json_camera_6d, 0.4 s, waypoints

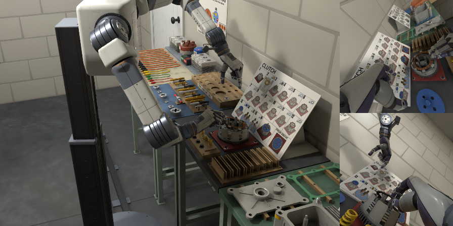R 222 37 1609, 85 22 47, 38 -89 -26, 0, tips 16 40 124, 23 54 125, 6 54 124, -10 42 56, -22 42 51. L 279 -134 1715, 3 89 46, -76 -29 59, 50, tips 15 -2 125, 15 -92 126, 7 -43 74, -10 -41 66, -22 -39 59. Base. Camera 1746, -2 -89 -46
{"right": {"position": [0.222, 0.037, 1.609], "rotation": [-0.364, -0.400, 0.841, 0.376, -0.889, -0.260], "gripper": 0.000, "thumb": [0.016, 0.040, 0.124], "index": [0.023, 0.054, 0.125], "middle": [0.006, 0.054, 0.124], "ring": [-0.010, 0.042, 0.056], "little": [-0.022, 0.042, 0.051]}, "left": {"position": [0.279, -0.134, 1.715], "rotation": [-0.655, 0.367, -0.661, -0.755, -0.286, 0.590], "gripper": 0.050, "thumb": [0.015, -0.002, 0.125], "index": [0.015, -0.092, 0.126], "middle": [0.007, -0.043, 0.074], "ring": [-0.010, -0.041, 0.066], "little": [-0.022, -0.039, 0.059]}, "base": [0.000, 0.000, 0.000]}

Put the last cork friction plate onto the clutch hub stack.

{"right": {"position": [0.219, 0.057, 1.618], "rotation": [-0.366, -0.406, 0.837, 0.467, -0.858, -0.213], "gripper": 0.000, "thumb": [0.015, 0.043, 0.123], "index": [0.023, 0.052, 0.124], "middle": [0.006, 0.052, 0.124], "ring": [-0.010, 0.042, 0.056], "little": [-0.021, 0.041, 0.051]}, "left": {"position": [0.279, -0.135, 1.715], "rotation": [-0.655, 0.367, -0.661, -0.755, -0.286, 0.590], "gripper": 0.051, "thumb": [0.015, -0.002, 0.125], "index": [0.016, -0.091, 0.125], "middle": [0.007, -0.044, 0.073], "ring": [-0.010, -0.041, 0.066], "little": [-0.021, -0.039, 0.059]}, "base": [0.000, 0.000, 0.000]}
